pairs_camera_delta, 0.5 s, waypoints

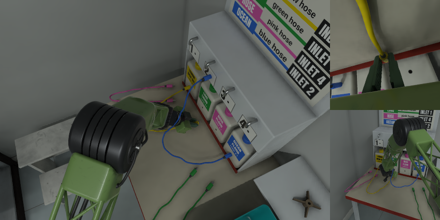R 147 63 1106, 69 18 71, -26 -84 47, 16. Base. Camera 1015, -1 -48 -88

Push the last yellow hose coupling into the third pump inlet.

position x=-103 y=-100 z=-63 rotation rx=-0.2 ry=-1.7 rz=-2.7 grip=-16 | base forward=+0 left=+0 turn_left=+0.0
